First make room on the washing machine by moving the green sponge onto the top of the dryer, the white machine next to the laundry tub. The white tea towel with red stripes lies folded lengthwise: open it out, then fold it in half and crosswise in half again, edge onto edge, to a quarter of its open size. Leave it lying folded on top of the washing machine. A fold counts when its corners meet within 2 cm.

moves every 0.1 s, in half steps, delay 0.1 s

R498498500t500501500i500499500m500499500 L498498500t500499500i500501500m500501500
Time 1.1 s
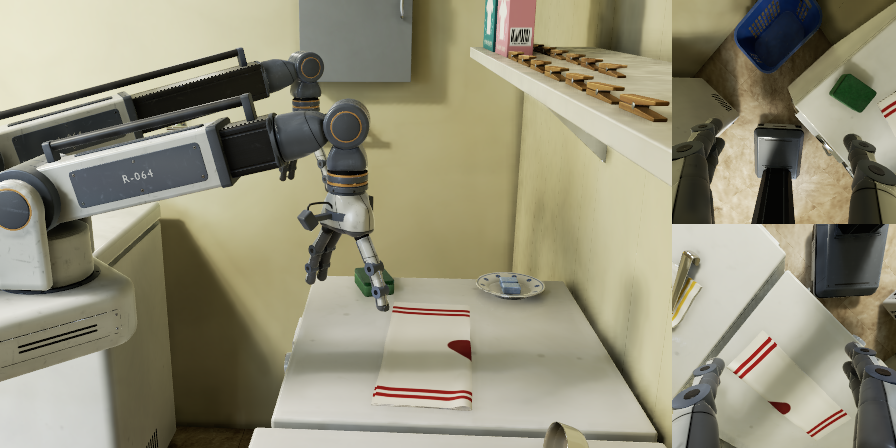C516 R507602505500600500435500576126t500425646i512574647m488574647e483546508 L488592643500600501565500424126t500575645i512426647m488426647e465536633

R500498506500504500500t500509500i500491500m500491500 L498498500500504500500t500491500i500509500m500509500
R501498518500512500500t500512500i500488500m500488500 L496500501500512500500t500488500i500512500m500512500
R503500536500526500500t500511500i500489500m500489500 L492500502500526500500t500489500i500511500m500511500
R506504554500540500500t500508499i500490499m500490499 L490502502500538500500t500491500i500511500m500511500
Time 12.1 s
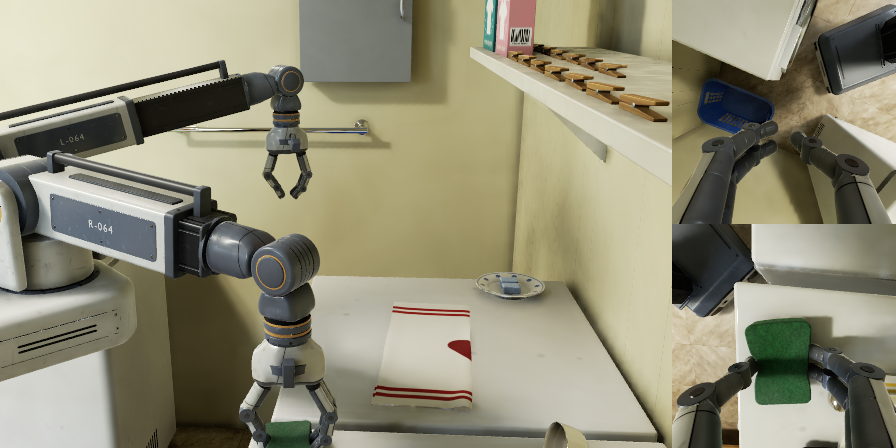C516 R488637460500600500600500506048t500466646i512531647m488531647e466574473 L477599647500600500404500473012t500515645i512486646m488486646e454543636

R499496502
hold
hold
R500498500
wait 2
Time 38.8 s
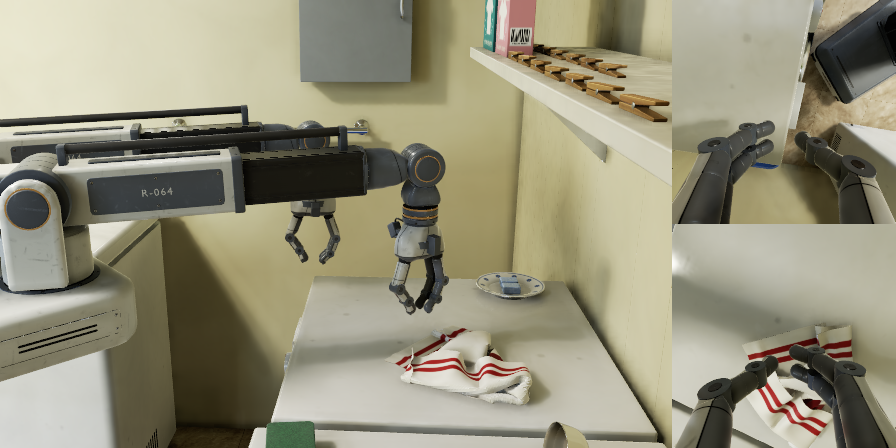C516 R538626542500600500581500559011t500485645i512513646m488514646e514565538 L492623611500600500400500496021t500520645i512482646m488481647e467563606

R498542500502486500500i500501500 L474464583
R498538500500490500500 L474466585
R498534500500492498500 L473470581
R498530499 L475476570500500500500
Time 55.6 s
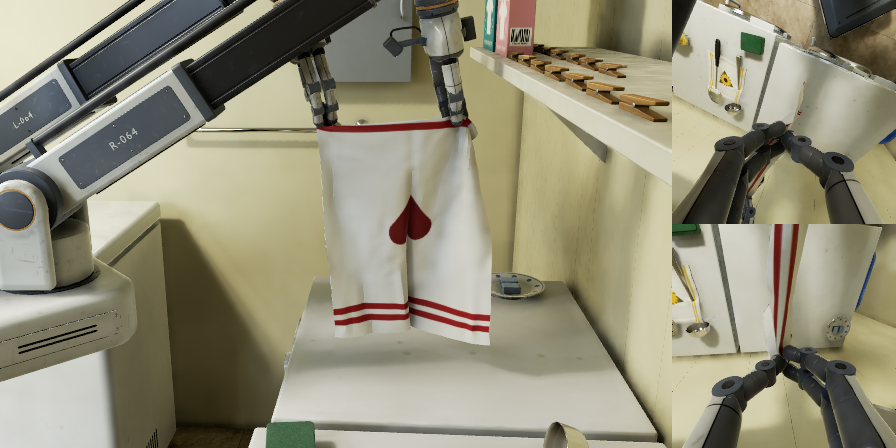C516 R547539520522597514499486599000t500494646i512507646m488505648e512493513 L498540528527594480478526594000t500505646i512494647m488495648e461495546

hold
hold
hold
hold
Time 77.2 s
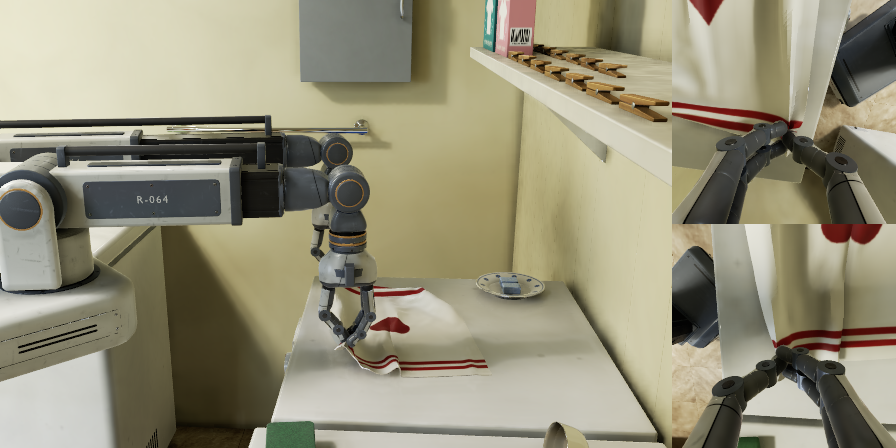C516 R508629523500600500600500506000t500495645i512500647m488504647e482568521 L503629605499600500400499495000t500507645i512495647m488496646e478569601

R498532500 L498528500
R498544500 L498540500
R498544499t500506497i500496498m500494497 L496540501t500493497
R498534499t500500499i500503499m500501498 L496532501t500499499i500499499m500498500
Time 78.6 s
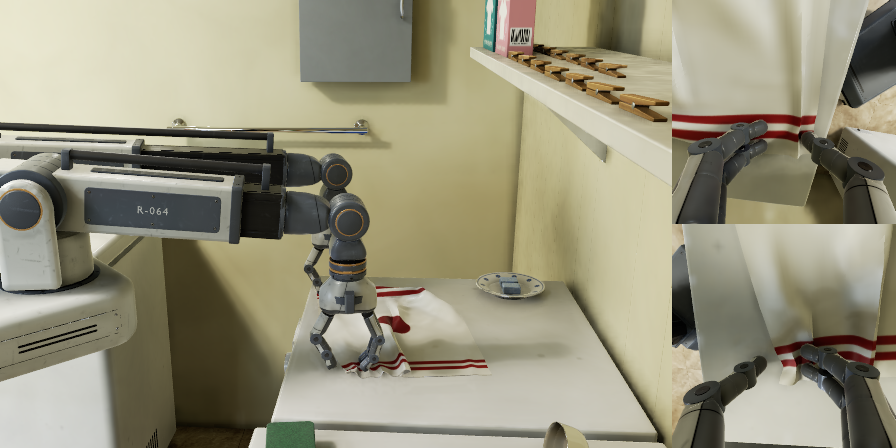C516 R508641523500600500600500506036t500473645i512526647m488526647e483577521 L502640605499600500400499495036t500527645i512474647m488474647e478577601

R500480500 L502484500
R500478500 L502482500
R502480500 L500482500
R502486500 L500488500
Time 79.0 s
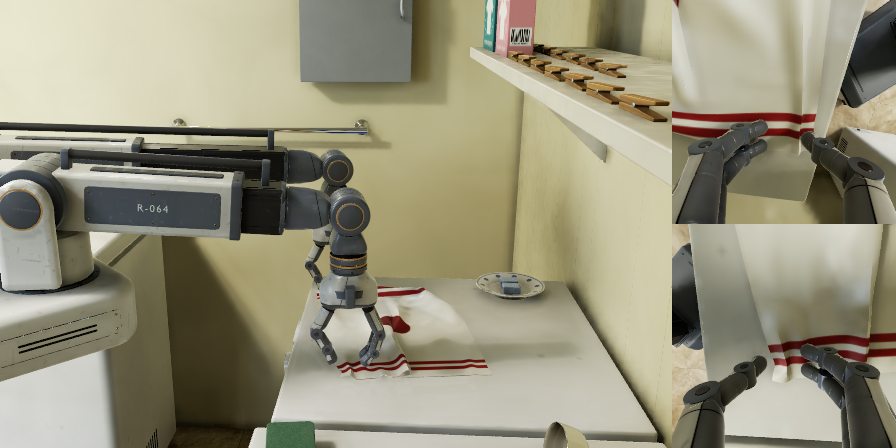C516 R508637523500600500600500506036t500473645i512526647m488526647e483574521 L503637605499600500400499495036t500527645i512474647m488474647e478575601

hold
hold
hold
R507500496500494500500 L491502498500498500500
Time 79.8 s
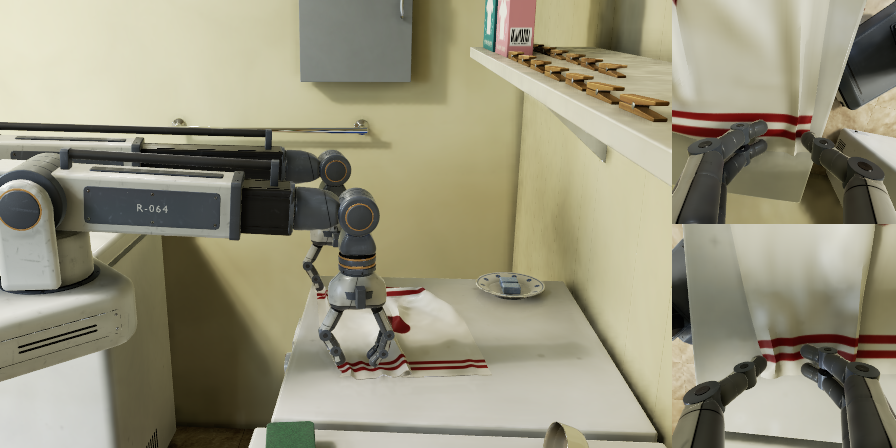C516 R512639522500600500599500512036t500473645i512526647m488526647e486575521 L502638604499600500400499493036t500527645i512474647m488474647e477576601

R498514500 L498512499
R498508499 L498506500
hold
L498500500500498500500
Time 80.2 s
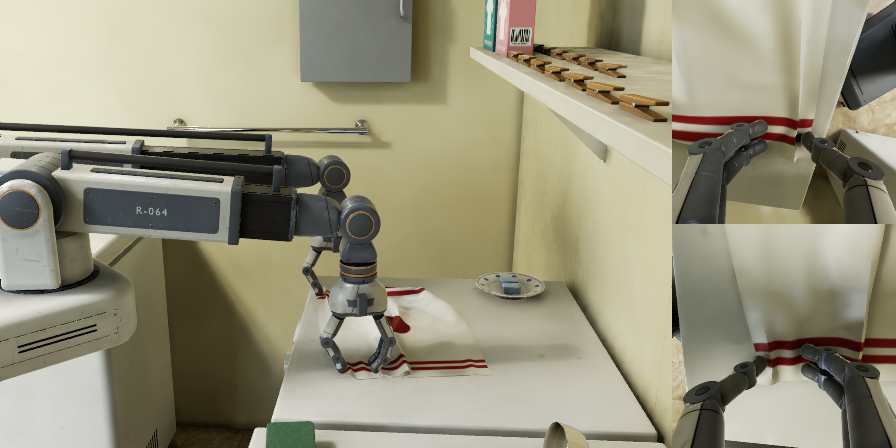C516 R512641522500600500599500513036t500473645i512526647m488526647e487577521 L502641604499600500400499493036t500527645i512474646m488474646e477578601

hold
hold
Rt500504500i500496500m500496500 Lt500496500i500504500m500503500
Ri500495500m500495500 Lt500495500m500504500
Rt500504500i500495500m500495500 Lt500495500i500504500
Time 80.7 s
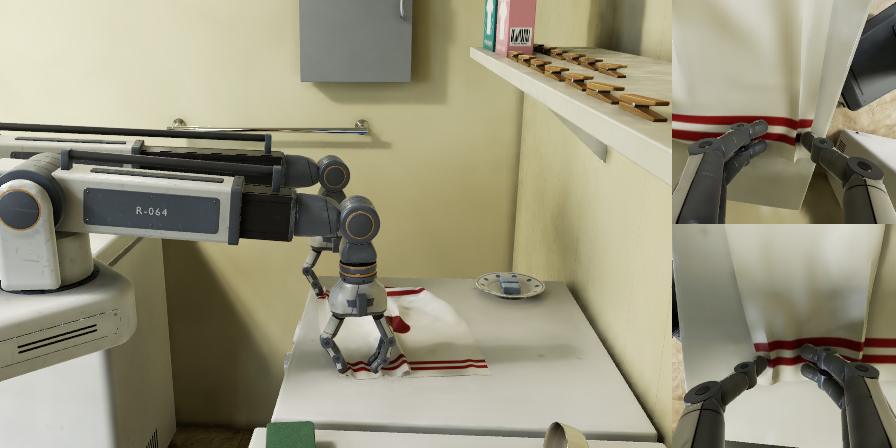C516 R512641521500600500599500513031t500475645i512523647m488524647e487577521 L502641604500600500400500492031t500525645i512477646m488476646e477578601

Rt500504500i500495500m500495500 Lt500495500i500504500m500504500
Rt500504500i500495500m500495500 Lt500495500i500504500m500504500
Rt500504500i500495500 Lt500495500i500504500m500504500
Rt500504500i500495500m500496500 Lt500495500i500504500m500504500
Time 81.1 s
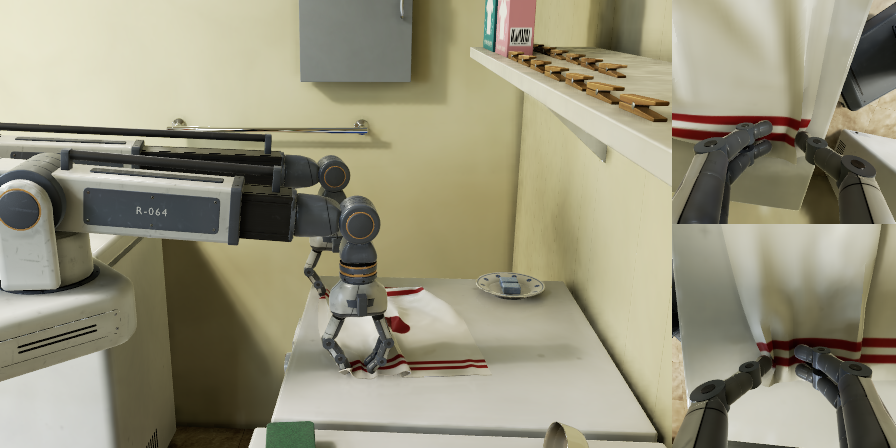C516 R512641521500600500599500513023t500479645i512518646m488519646e487577521 L502641604499600500400499492022t500520645i512480646m488480646e477578601

Rt500504500i500495500m500496500 Lt500495500i500504500m500504500
R498500500i500496500m500496500 Lt500495500i500504500m500504500
Rt500504500i500496500m500496500 Lt500496500i500504500m500504500
Ri500496500m500496500 Lt500496500i500504500m500504500
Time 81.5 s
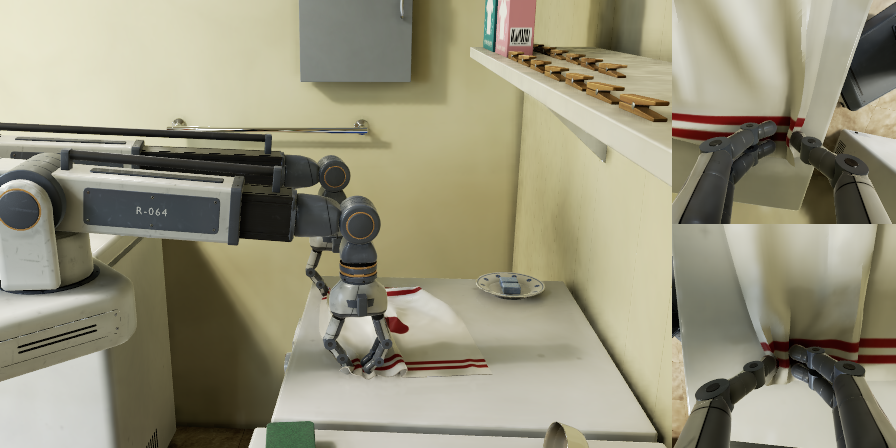C516 R512641521500600500599500513014t500483645i512513646m488515646e487577521 L502641604499600500400499492012t500514645i512484646m488484646e477578601

Rt500504500i500496500m500496500 Lt500496500i500504500m500504500
R498500500t500503501i500496501m500496501 Lt500496500i500504500m500504500
Rt500503501i500496501m500496501 Lt500496500i500504500m500504500
Rt500504500i500495500m500496500 Lt500496500i500504500m500504500
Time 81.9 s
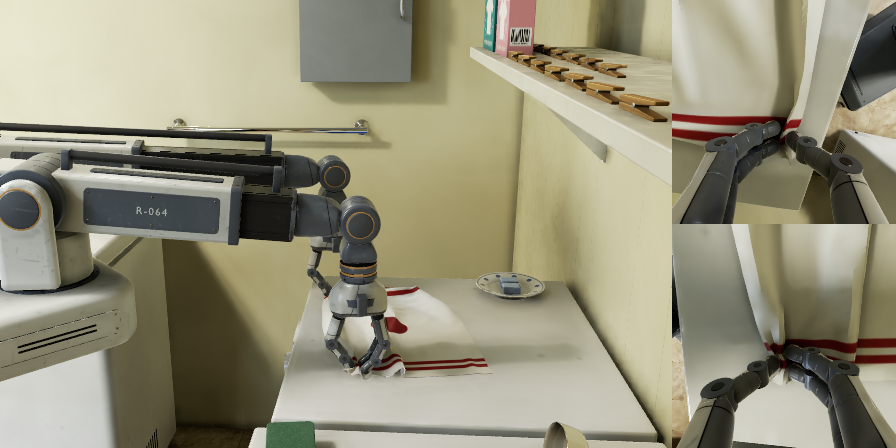C516 R512641522500600500599500513004t500488645i512508647m488510647e487577521 L501641604499600500400499492003t500509645i512489646m488489646e477578601

Rt500505500i500494500m500495500 Lt500496500i500504500m500504500
Rt500505500i500494500m500495500 Lt500496500i500505500m500504500
Rt500504500i500495500m500495500 Lt500496500i500505500m500504500
Rt500501500m500494500 Lt500495500i500505500m500505500
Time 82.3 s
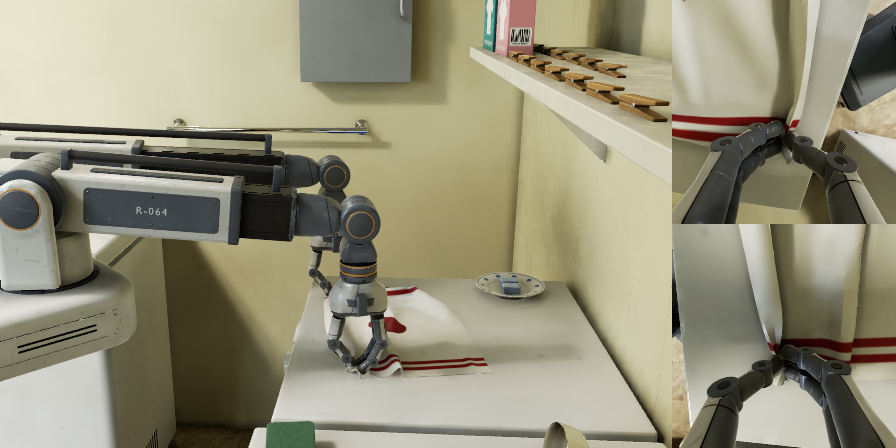C516 R512641522500600500599500513000t500491646i512505647m488506647e487577521 L501640604499600500400499492000t500506646i512492647m488491647e477578601

Rt500503499m500497499 Lt500499500i500506500m500506500
Rt500507497i500493497m500495497 Li500507499m500507499
Rt500510496i500492496m500494496 Li500503499m500508499
Rt500509496m500494497 Lt500493498i500505498m500504498
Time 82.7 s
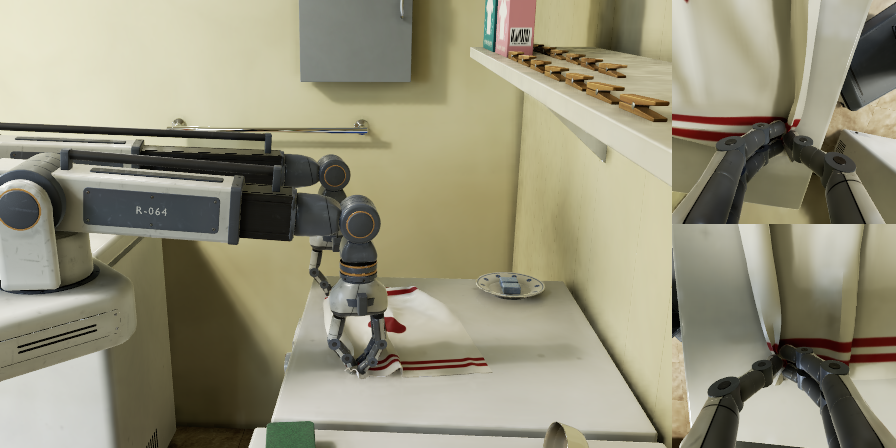C516 R512641522500600500599500513000t500491646i512504647m488504647e487577521 L502640604499600500400499492000t500508647i512494648m488494648e477578601

Lt500489496i500507497m500506497
Lt500488495i500508496m500506496
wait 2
R500494500 L500496500
R502484500 L504486501
R506468500 L508468500
R510454499 L512454499501500498500
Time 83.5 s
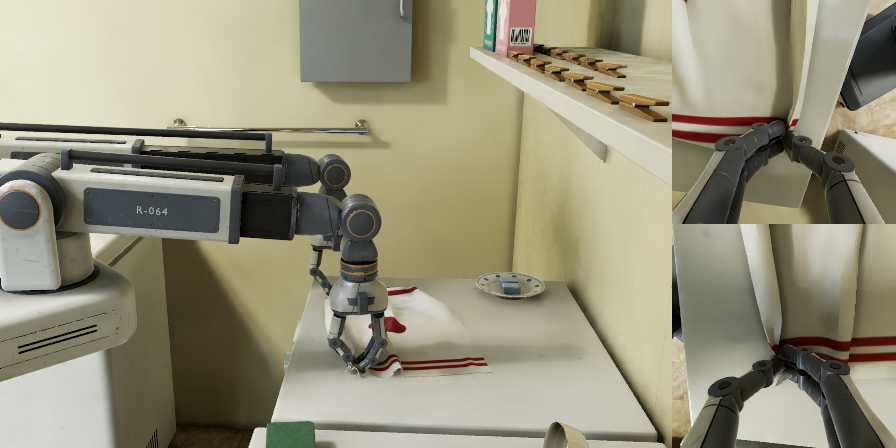C516 R512640522500600500599500513000t500491646i512504647m488504647e487576521 L502639604499600500400499492000t500506646i512493648m488494647e477577601

R516442496500502500500 L520444497500502494500
R521436495500504500500 L532436494501502489500
R529430491500506500500 L541430492502502483500
R532426490500506500500 L547428490503502479500
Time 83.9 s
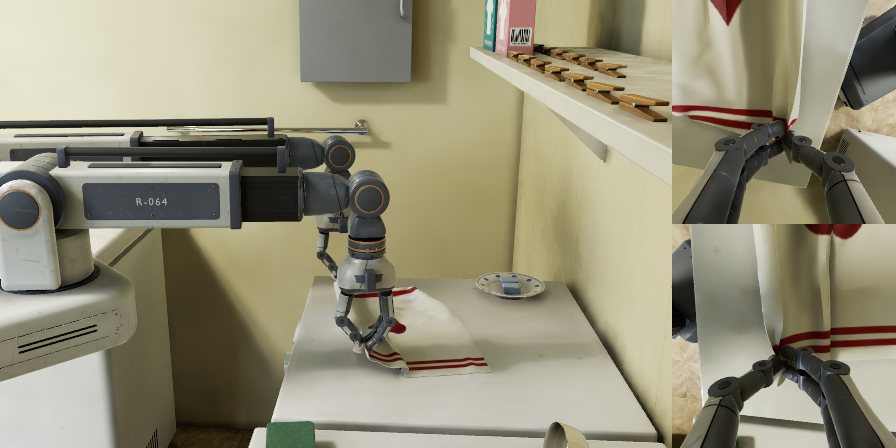C516 R516629521500600500599500511000t500491646i512504647m488504647e491568520 L507629604503600501400503493000t500506646i512493648m488494647e480568600

R532424488500506500500 L549428492503504479500
R534424489500506500500 L551428491503504479500
R538426488500506498500 L553428489502502477500
R542430487500506494500 L555432488501502473500
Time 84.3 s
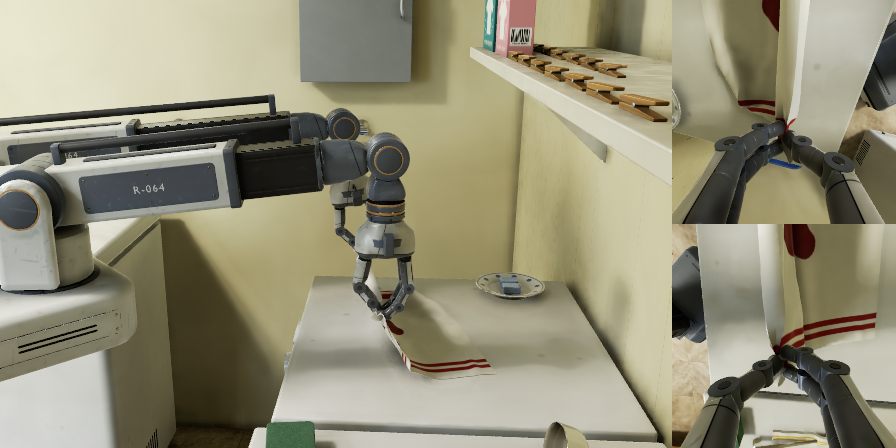C516 R523614519500600500600500507000t500491646i512504647m488504647e498556518 L518614602518598502402518495000t500506646i512493648m488494647e482556598

R550432485499504490500 L556436486502500468500
R556436486499502488500 L558438485502500467500
R560436485498500486500 L560438485501500465500
R560438485500500485500 L561440487501500463500
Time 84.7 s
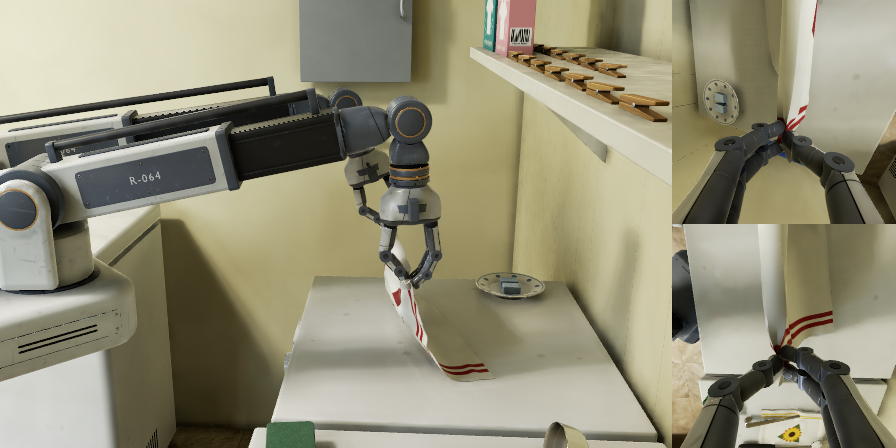C516 R536599515507600500600493504000t500491646i512504647m488504647e508541516 L532599599540591504409541496000t500506646i512493648m488494647e483547594

R560438485500500484500 L558440485503500462500
R561440487499500482500 L558442485503500462500
R557444490498500478500 L557448490502500460500
R556450494499500473500 L556454494502500458500
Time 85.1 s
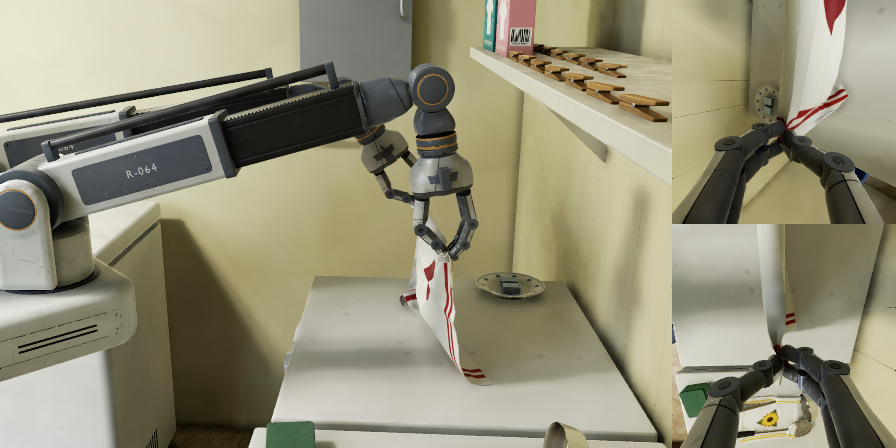C516 R548588513517599500599483504000t500491646i512504647m488504647e513534514 L544588596560580505420560497000t500506646i512493648m488494647e483544591

R553456499500500469500 L553460499502500458500
R550460502499500465500 L550462502504500458500
R546462503499500463500 L548466502504500458500
R542466502499500465500 L544468503502500460500
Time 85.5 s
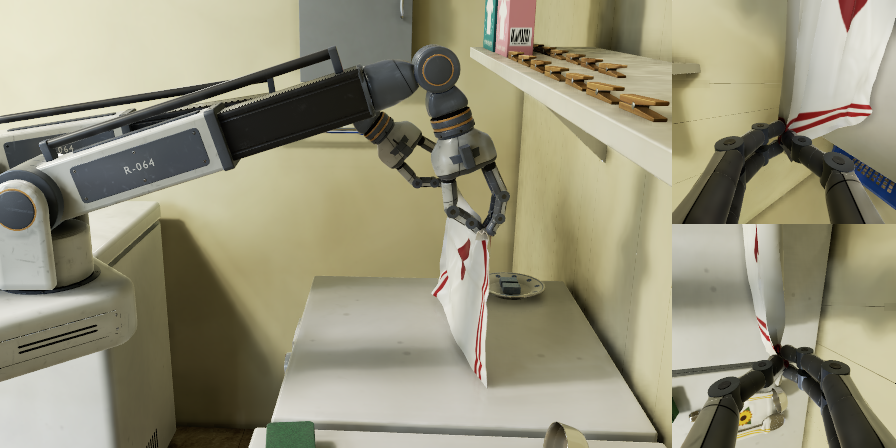C516 R562578512540592499592460504000t500491646i512504647m488504647e513529513 L558578595583556507444583499000t500506646i512493648m488494647e483549590

R533472502499500473500 L533476502502500468500
R521480501500500484500 L519482503501500479500
R509488502500500492500 L508490500501500489500
L500494502
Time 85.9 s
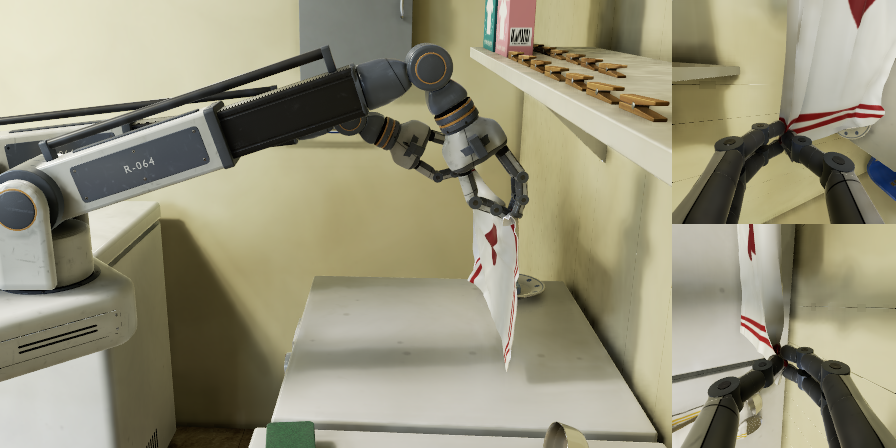C516 R568573512553585499585447504000t500491646i512504647m488504647e512529514 L565574596592540507460592500000t500506646i512493648m488494647e484553590

R496498501500500498500
hold
hold
hold
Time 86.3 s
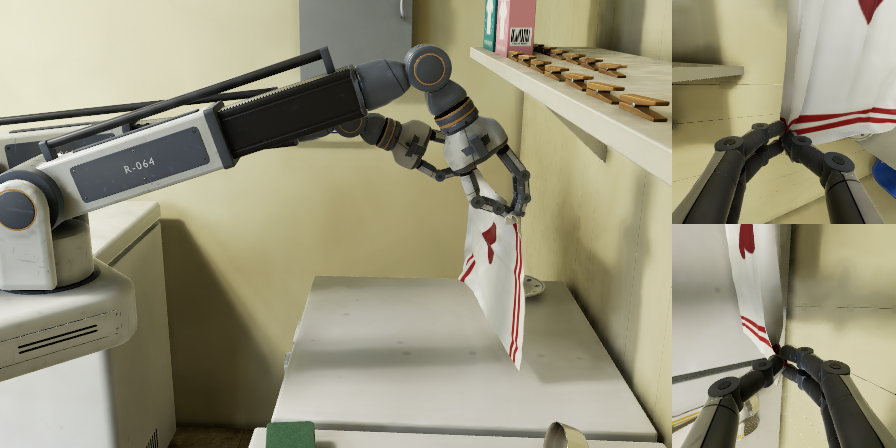C516 R569573513555584499584445504000t500491646i512504647m488504647e511529514 L566574596592538507462592500000t500506646i512493648m488494647e484553590

hold
hold
hold
hold
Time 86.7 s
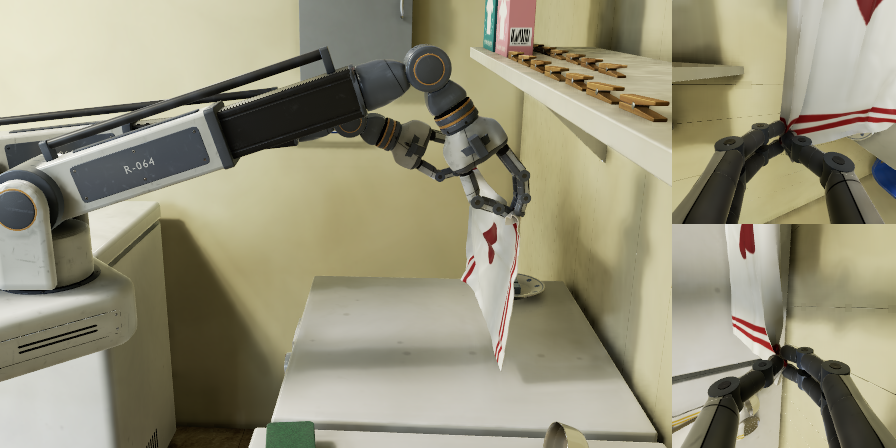C516 R569573513555584499584445504000t500491646i512504647m488504647e511529514 L566574596592538507462592500000t500506646i512493648m488494647e484553590

hold
hold
hold
hold
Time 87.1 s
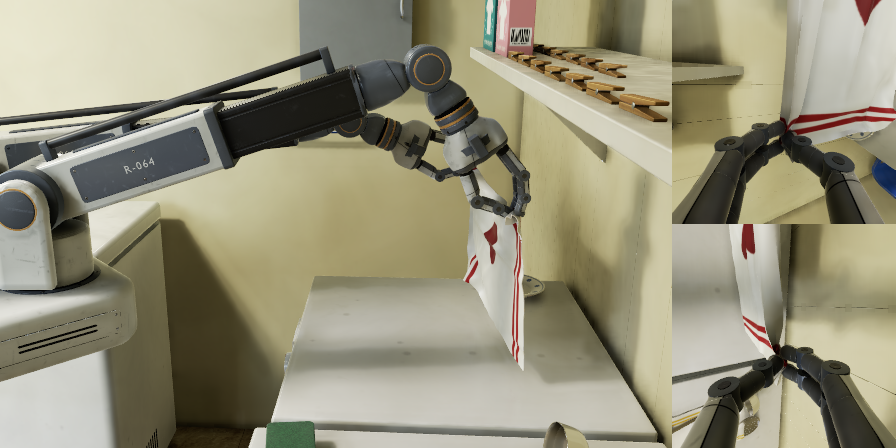C516 R569573513555584499584445504000t500491646i512504647m488504647e511529514 L566574596592538507462592500000t500506646i512493648m488494647e484553590

hold
hold
hold
hold
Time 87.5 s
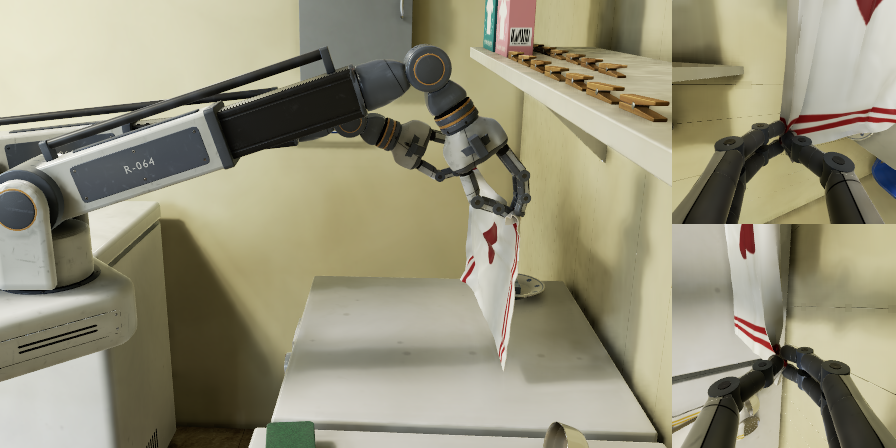C516 R569573513555584499584445504000t500491646i512504647m488504647e511529514 L566574596592538507462592500000t500506646i512493648m488494647e484553590

hold
hold
hold
hold
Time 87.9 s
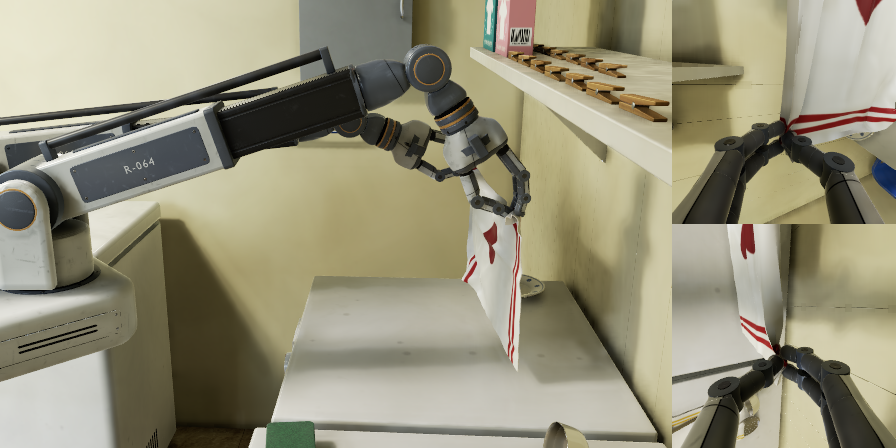C516 R569573513555584499584445504000t500491646i512504647m488504647e511529514 L566574596592538507462592500000t500506646i512493648m488494647e484553590

hold
hold
hold
hold
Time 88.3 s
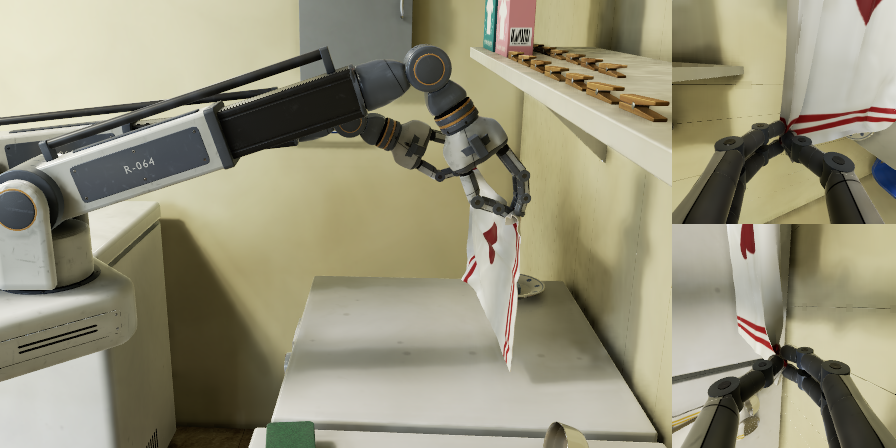C516 R569573513555584499584445504000t500491646i512504647m488504647e511529514 L566574596592538507462592500000t500506646i512493648m488494647e484553590

hold
R498500499 L498504500
R498506500 L498512500
R498512500 L498522500
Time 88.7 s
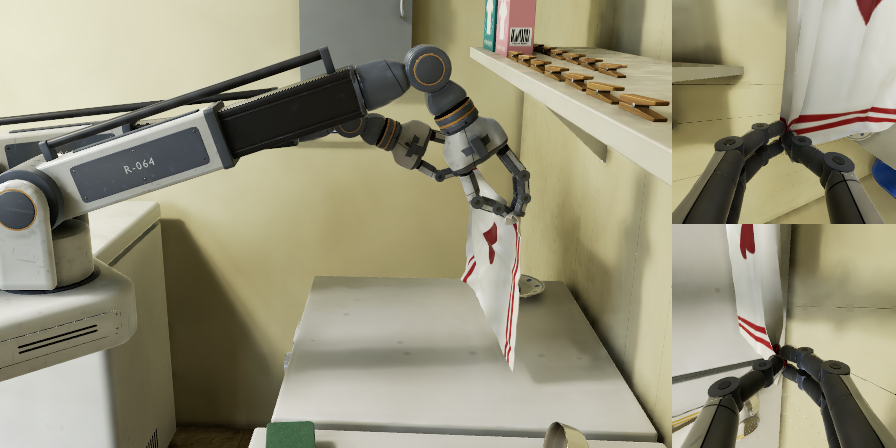C516 R569574512555584499584445504000t500491646i512504647m488504647e511530514 L566574596592538507462592500000t500506646i512493648m488494647e484554590

R498518500 L498530500499500502500
R496522499 L494534501499500504500
R490522501501500504500 L490534501500500508500
R479520499501500512500 L477528500498500517500
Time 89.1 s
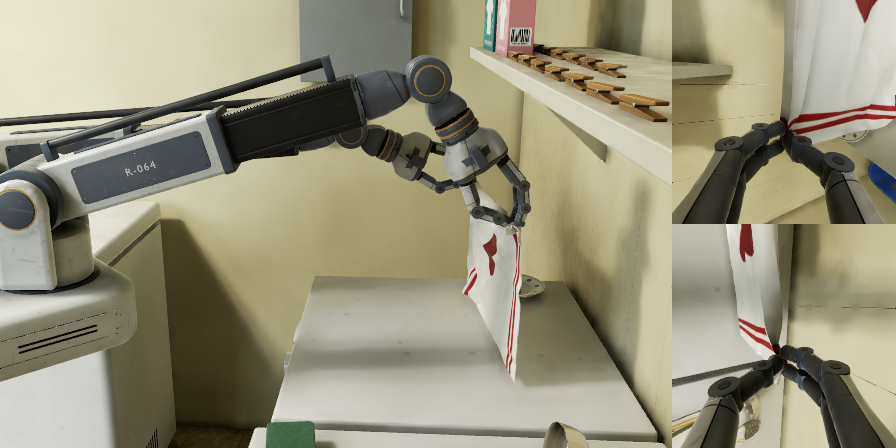C516 R569578512555584499584445504000t500491646i512504647m488504647e511533514 L566581596591540507460592500000t500506646i512493648m488494647e485558590

R467518498501500520500 L467520498499502527500
R454518499499500527500 L454514499499502535500
R448518499500500533500 L448514499498500540500
R444526500501500537500 L442516498496498542500
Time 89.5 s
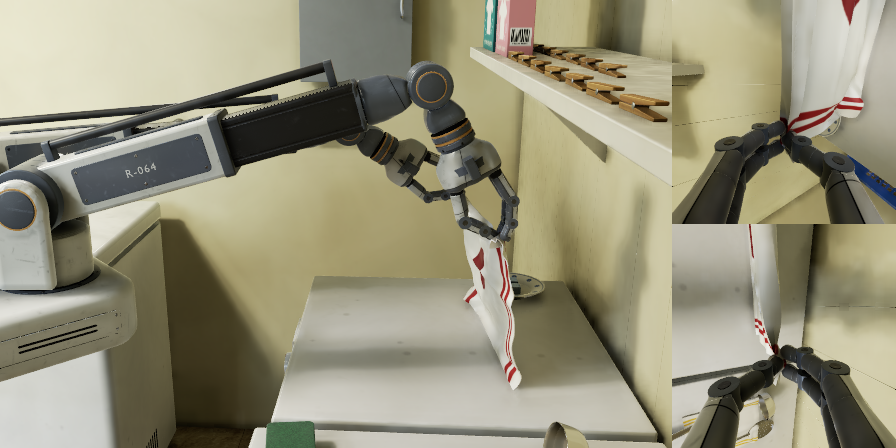C516 R563583512543590499590457504000t500491646i512504647m488504647e512534513 L560587595583555506445583500000t500506646i512493648m488494647e484556590

R444534498501500537500 L441524496496500542500
R442544498501500535500 L439534497498500540500
R439550497500500531500 L440542499497500538500
R437556497500500523500 L440548499497500536500
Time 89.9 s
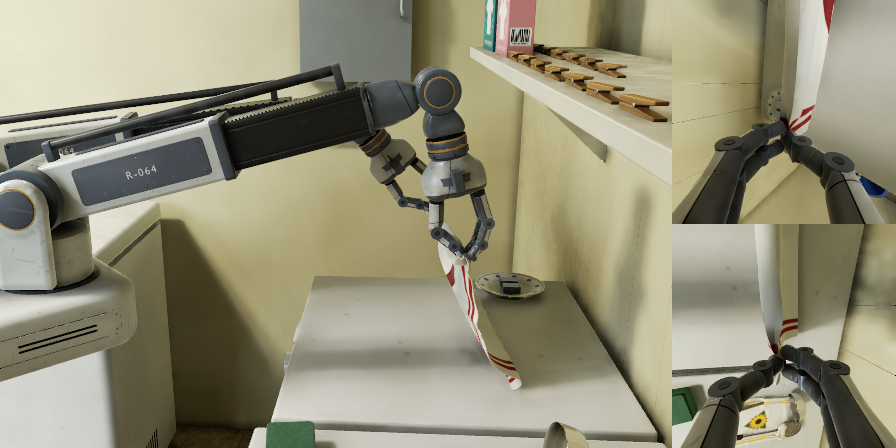C516 R549592512516599500599484504000t500491646i512504647m488504647e515539513 L546595595561579505421561497000t500506646i512493648m488494647e483550590

R437558497500500516500 L440552499497500536500
R438560499502500514500 L439554497498500533500
R438560499501500512500 L440554499498500533500
R440562499501498510500 L442556498498500533500
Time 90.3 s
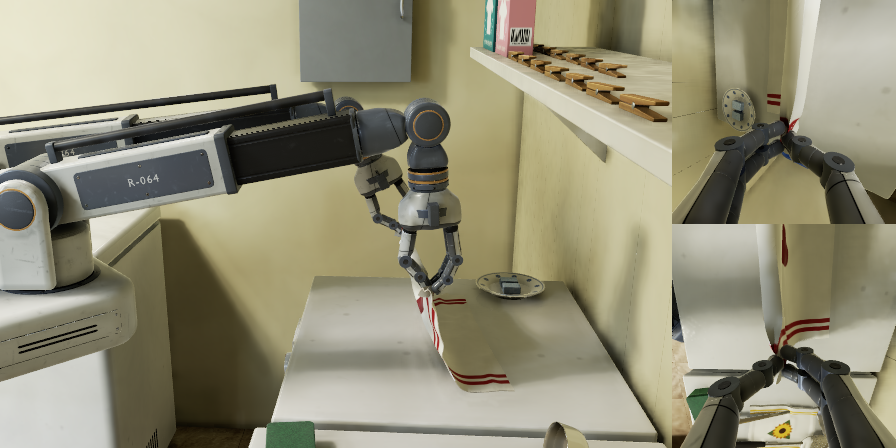C516 R537605511504600500600496504000t500491646i512504647m488504647e508550512 L533607594540592503409540496000t500506646i512493648m488494647e484554591

R442564498500498506500 L444558498498500532500
R444564498499500504500 L446558497497500528500
R444562498 L446560499499500527500
R446560499 L449558501498500525500
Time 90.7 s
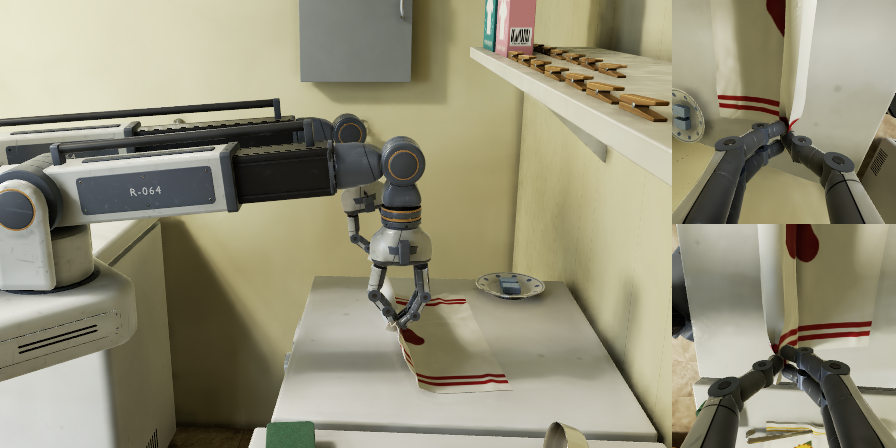C516 R526618511500600500600500505000t500491646i512504647m488504647e501558512 L523618594522598502403522496000t500506646i512493648m488494647e484560591

R450558498 L452554498498500523500
R456552499 L458548498499500519500
R463544499 L465542499500500515500
R469536500 L469534500500500508500
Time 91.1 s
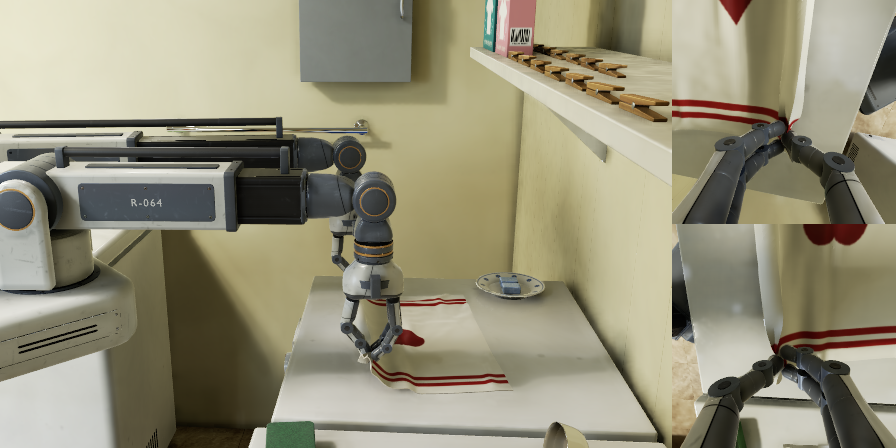C516 R516631510500600500600500504000t500491646i512504647m488504647e491569512 L513630593506600500400506496000t500506646i512493648m488494647e484569592

R475530498 L473528501500500506500
R481520499 L480522501499500504500
R485512500 L487512499499500504500
R492504500 L494504500
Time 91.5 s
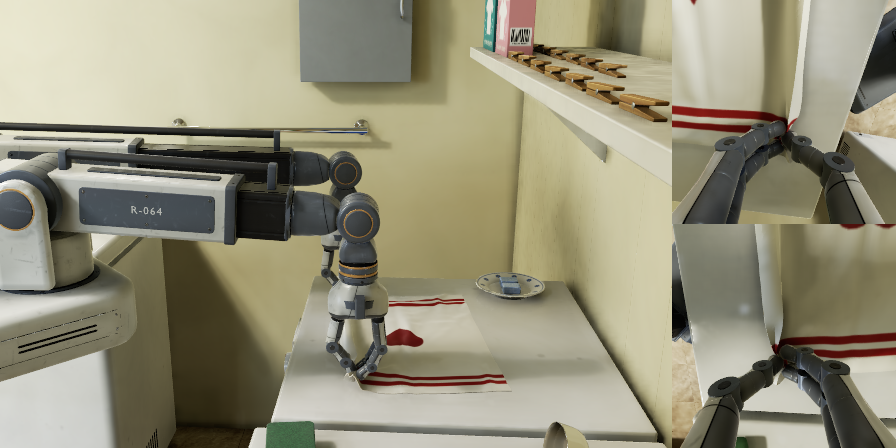C516 R511638510500600500600500504000t500491646i512504647m488504647e486574511 L508637593500600500400500496000t500506646i512493648m488494647e482575592

L496500499
hold
hold
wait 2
R498502500 L498502500
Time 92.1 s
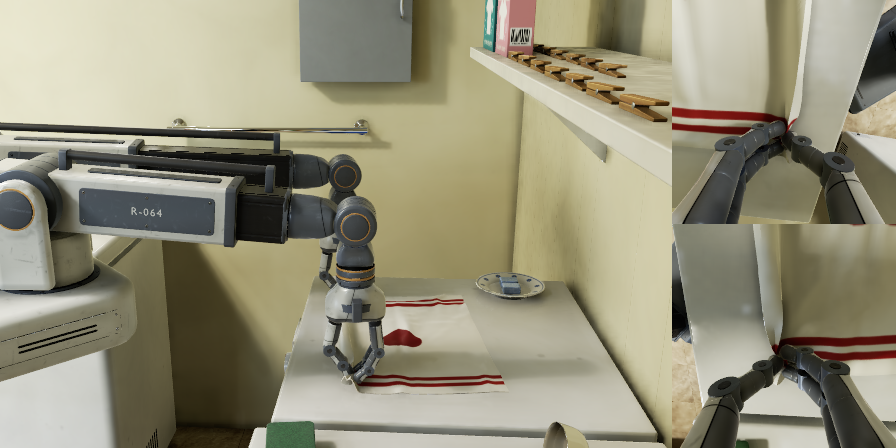C516 R510639510500600500600500504000t500491646i512504647m488504647e485575511 L507638593499600500400499496000t500506646i512493648m488494647e482576592

R498508500 L498508500
R498512500 L498512500
R496512501t500508497i500493497 L498510500t500491496i500508497
R494506500t500502498i500500498m500501499 L496506501t500498498i500501498m500500499
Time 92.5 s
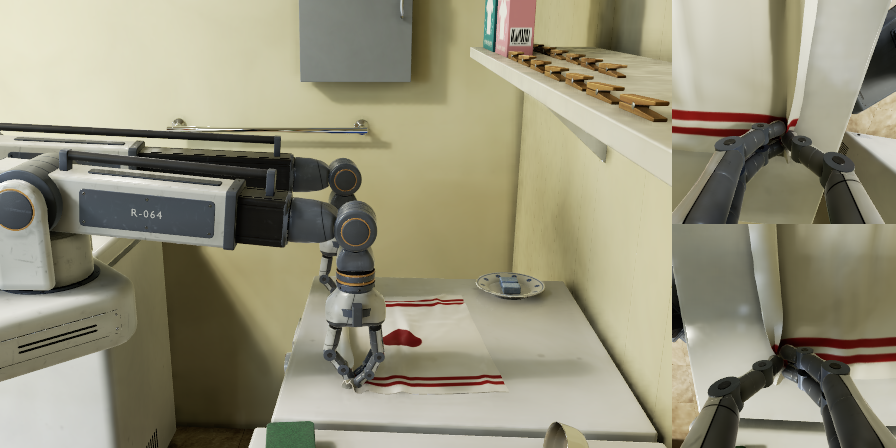C516 R510641510500600500600500504000t500491646i512504647m488504647e485577511 L507640593499600500400499496000t500506646i512493648m488494647e482578592

R492500500t500490500i500512500m500513500 L492502500t500511499i500490499m500489499
R492500500t500483500i500519499m500520500 L490502501t500520499i500482499m500481499
R490500501t500482500i500522500m500520500 L490500501t500522500i500481500m500480500
R490498501i500520500m500518500 L492498500t500520500i500482500m500483500
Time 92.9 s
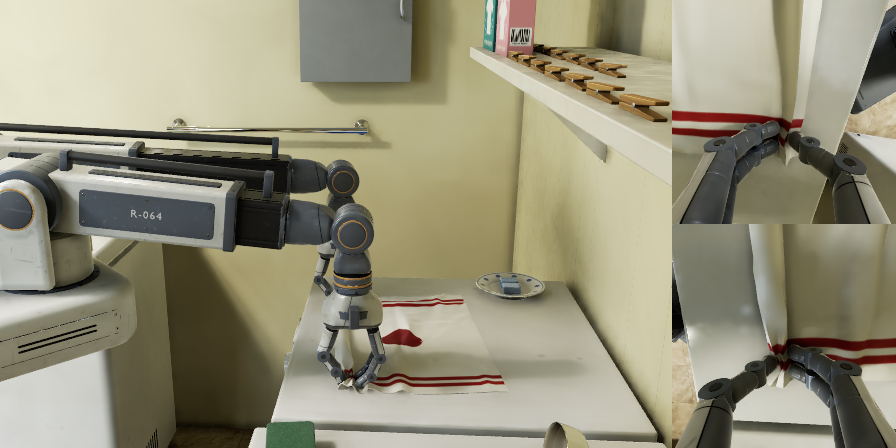C516 R509641510500600500600500504018t500481646i512515646m488516646e484577511 L505641593499600500400499496016t500517645i512484646m488483646e481578592

R490498501t500493500i500515500m500513500 L492500500t500514500i500487500m500487500
R492498500t500498500i500510500m500510500 L492500500t500505500i500490500
R492498500i500506500 L490498501t500498500
R492498500t500501500i500503500m500503500 L490498501t500495501i500496501m500497501
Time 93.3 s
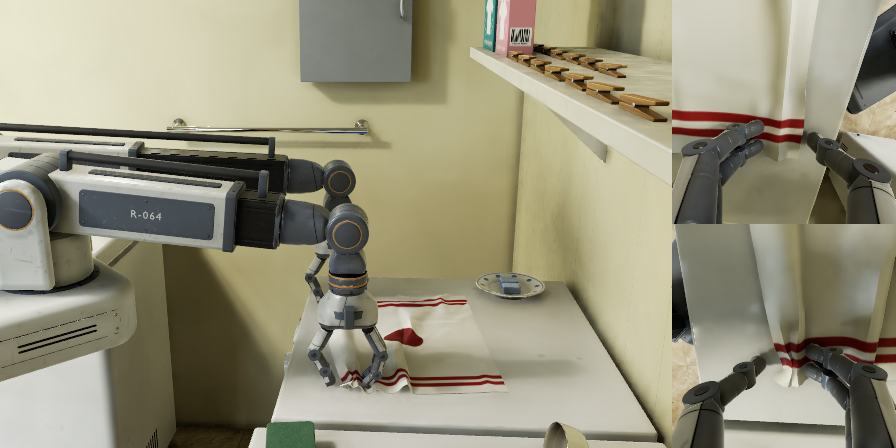C516 R507641510500600500600500504042t500472645i512532646m488531646e483577511 L504641593499600500400499496046t500532645i512470646m488469646e479578591

R492498500i500500501m500500501 L492498500t500496500i500499501m500499501
R490498501i500498500m500498501 L492500500i500502501m500502501
R490498501i500496500m500496501 L490500501t500499500i500504501m500504501
Ri500495500m500495500 L492500500500500500500i500505500m500505500
